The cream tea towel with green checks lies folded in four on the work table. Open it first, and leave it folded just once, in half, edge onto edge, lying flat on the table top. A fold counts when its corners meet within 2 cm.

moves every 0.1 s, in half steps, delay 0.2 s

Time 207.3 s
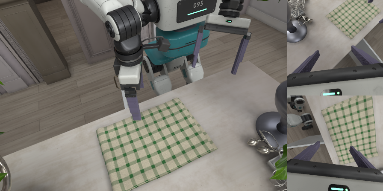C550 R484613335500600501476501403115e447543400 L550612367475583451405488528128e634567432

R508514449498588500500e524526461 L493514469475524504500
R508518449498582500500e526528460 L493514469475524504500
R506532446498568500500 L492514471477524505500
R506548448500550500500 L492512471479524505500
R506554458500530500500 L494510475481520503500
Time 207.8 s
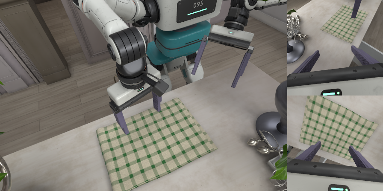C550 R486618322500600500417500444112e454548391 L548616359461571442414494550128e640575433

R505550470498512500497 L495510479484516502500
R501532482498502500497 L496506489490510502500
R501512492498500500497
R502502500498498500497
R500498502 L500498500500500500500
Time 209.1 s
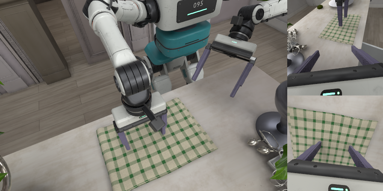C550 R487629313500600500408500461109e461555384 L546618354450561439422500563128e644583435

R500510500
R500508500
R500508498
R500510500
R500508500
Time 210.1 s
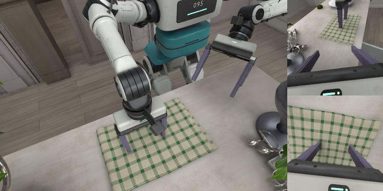C550 R487633313500600500408500461109e461556383 L546618354450561439422500563128e644583435

hold
hold
R500502500
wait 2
R476504509
R455504517
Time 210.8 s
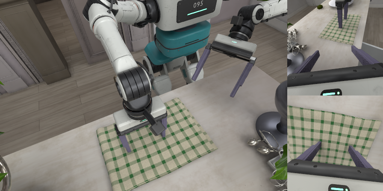C550 R487633313500600500408500461109e461556383 L546618354450561439422500563128e644583435

R449504518
R461500516502500500496
R488476514
R516454515500500502490
R555462523497500504475
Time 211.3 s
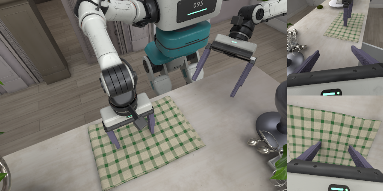C550 R478632317500600500408500461106e453554388 L546618354450562439422500563128e644583435

R582486535499500508460e518484501
R593498538499500508475e517500493
R593500538497500506474e524500489
R591502538497502506500e530500486
R586506535497502506500e535502485
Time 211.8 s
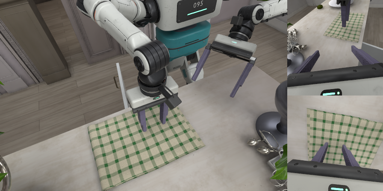C550 R500627326494600498408494461036e458550388 L546619354450562439422500563128e644584435

R566520528500500502500e530504486
R546528519e520510487
R525520510e507510491
Re501506496
hold
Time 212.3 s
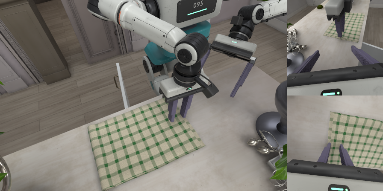C550 R516631333491600497408491462034e465552384 L546618354450562439422500563128e644583435

hold
hold
hold
R502502498
R507506497500502500500
R509508497
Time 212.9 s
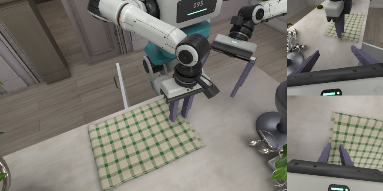C550 R516631333492600497408491462034e465552384 L546618354450561439422500563128e644583435

R507508497
R507508497
R504510499
R500510500
R498510500500500500497
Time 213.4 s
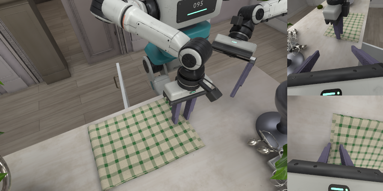C550 R518633332492600497408491462034e467553383 L546618354450561439422500563128e644583435

R500514500
R500502500
hold
hold
hold
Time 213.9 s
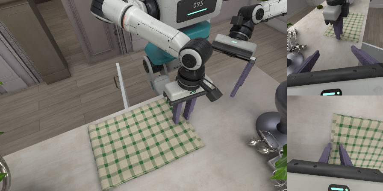C550 R518633332492600497408492462031e467553383 L546619354450562439422500563128e644584435

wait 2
R494502497500500500490
R490504497500500500490
R490504497500500502490
hold
R498504500500500502490
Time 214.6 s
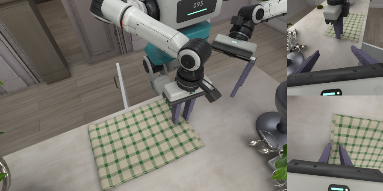C550 R517633332492600497408492462031e467553383 L546618354450561439422500563128e644583435

R498502500500502500490
R498502500500502500490
R498504500500500500493
R500504500500500500494
hold
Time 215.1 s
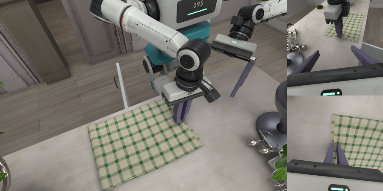C550 R517633332492600497407491463009e467553383 L546618354450561439422500563128e644583435

hold
R493500495503498490500
R485494492509498479500
R481488491512498472500
R483484493513498470500
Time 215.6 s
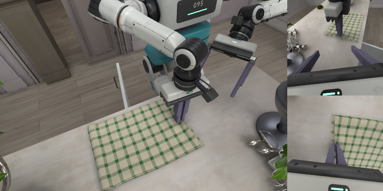C550 R515632331499600500407499462005e463554384 L546618354450561439422500563128e644584435

R487482494510498473495
R489486494509498481500
R494492497506500489500
hold
hold
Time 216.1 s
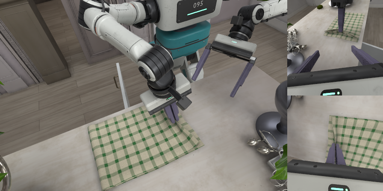C550 R512628330520597509410522462003e454559384 L546618354450561439422500563128e644583435

hold
hold
hold
R489496494503500490500 L482504487500500500485
R479492491507500481500 L462510472500500500466
R472492488510500475500 L447514464
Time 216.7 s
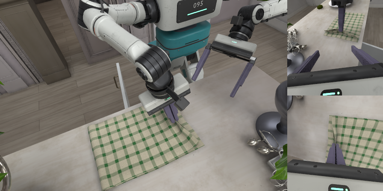C550 R511628329523597510411525462003e453560385 L545619353450561439422500563128e642584433

R468490487510500473500 L446514459500500500460
R456488483508500475500e484516502 L444512459500500500460
R442490479505500479500e488512502 L442512459498500500460
R433490474500502486500e490510502 L442514459498498500468
R425496472495504493500e489504504 L444516457500498500475
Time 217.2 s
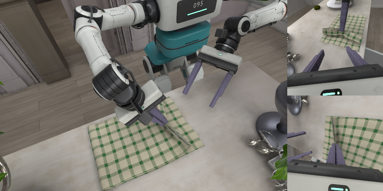C550 R500625325545588517419548465003e447566385 L529622341450562439423500563068e626585424

R425496472492504497500 L447518462
R429496473494504497500 L451518464498500500497
R441498479496504499500 L460518470
R456500483496504499500 L469520479
R475500490 L483512489
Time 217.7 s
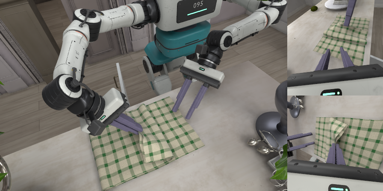C550 R480623317550586511421550466003e445568385 L515627331450562439423500563040e608588419

hold
hold
hold
hold
hold
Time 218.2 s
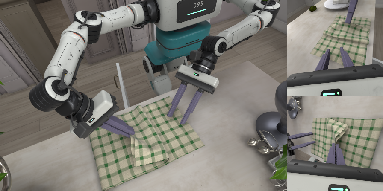C550 R477623316550586510420550466003e446569385 L513629330451562439422500563040e605589418

L500504500
L500508500
L500510500
L500510500
L500510500
L502508500
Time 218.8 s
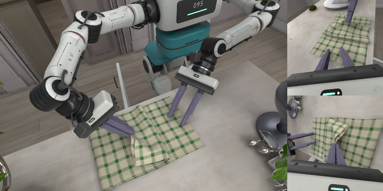C550 R477623316550586510420550466003e446569385 L513631330450562439422500563040e605590418

L502510500
R500500500 L500514498
L500500500500500500500
hold
L500502498502500500500
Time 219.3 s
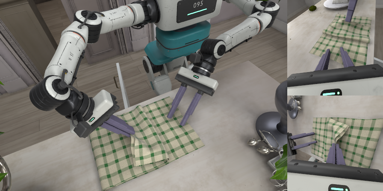C550 R477623316550586510420550466003e446569385 L513631330450561438422501563040e605591418

hold
hold
hold
hold
R485500494496502501500 L502504500
R468502487491504503500 L506508503
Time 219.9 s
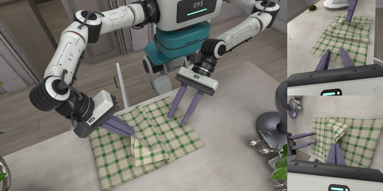C550 R477623316550586510420550466003e446569385 L513631330450561439422500563040e605591418

R462502484489504504500 L524508514
R462502484489504506500 L547506525
R460500482487504506500 L564506534
R454500481487506506500 L569506539
R454500481487506506500 L571506541
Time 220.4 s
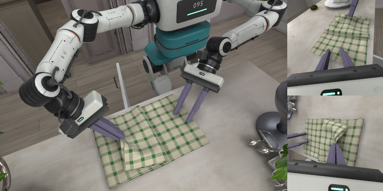C550 R467624312546589499417543464003e442569388 L522631335450560438422500563040e617590420

R454502481487504506500 L573506541
R454506483487504506500 L573506539
R454508481487504508500 L573506537
R454508481488502510500 L573506537
R454510483488502512500 L575506536
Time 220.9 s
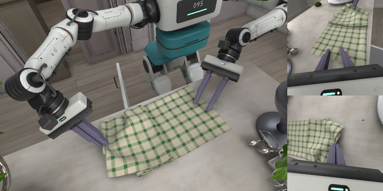C550 R454625307541590486413533463003e437569391 L541631345450560438422500563040e637590430

R456514483488502512500 L576506532
R458514483490502511500 L576506532
R462514484492502511500 L574506532
R466512487490502511500 L568504529
R469510489493502509500 L557504525
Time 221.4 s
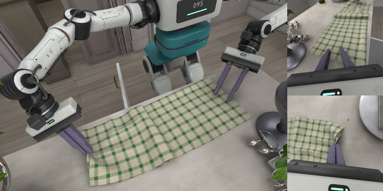C550 R442628303531592477410520462003e435570392 L561631354450560438422500563040e654590444

R473508490495500507540 L544504519
R485506492495500503540 L525504510
R494502497498500502540 L508504503502500498500
R498500500500500500540
R502500500500500500526
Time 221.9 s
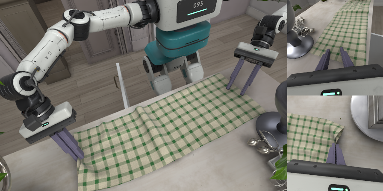C550 R437630301526592472409514461024e434571393 L571631358450561438422500563040e660590451

hold
R498498500
R498490498
R498482498 L502504502
R496474497 L513504506
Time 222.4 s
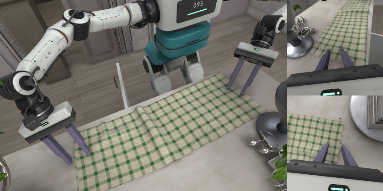C550 R436629301526592472409514461050e434570393 L571631358450561438422500563040e659590451

R496472497 L526504512
R500472500 L532504515
R500478500 L530504513
R500488500 L519504507
L508504503
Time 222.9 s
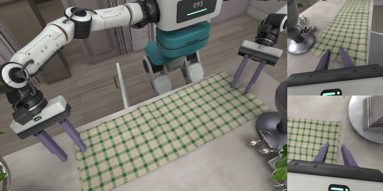C550 R436622300526592472409514461050e437568392 L577631361450561438422500563040e663590456

hold
hold
R495486521 L501476506
R491472547e447494553 L502446514
R488460567e435506567 L498432542
R489456575 L494440568
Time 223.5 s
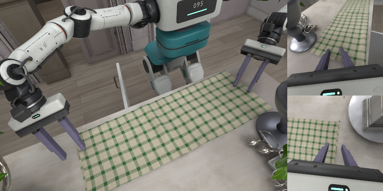C550 R435619304526592472409514461050e431567398 L578628362450561439422500563040e664588458

R491456575 L493446576
R489462569 L491452573
R489470557 L493460562
R493478545 L495470546
R496488526 L496484526e504484517
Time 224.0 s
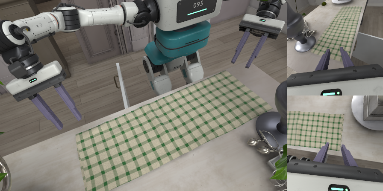C550 R432607323526592471409513461050e418575412 L576612380451561438422500563040e668581469

Le501490506
R500500502
hold
hold
hold
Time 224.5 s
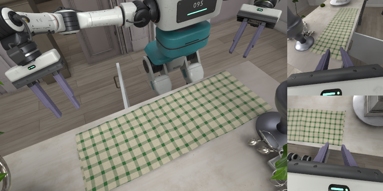C550 R431605327526592472409514461050e417576414 L576609385450562439422500563040e668579471

hold
hold
hold
hold
hold
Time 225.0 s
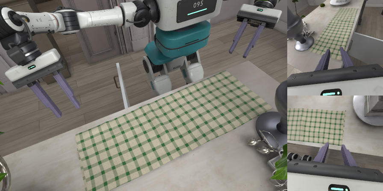C550 R431605327526592472409514461050e417576413 L576609385450562439422500563040e668579471

hold
hold
hold
hold
hold
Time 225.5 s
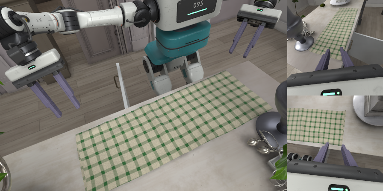C550 R431605327526592472409514461050e417576413 L576609385450562439422500563040e668579471

done
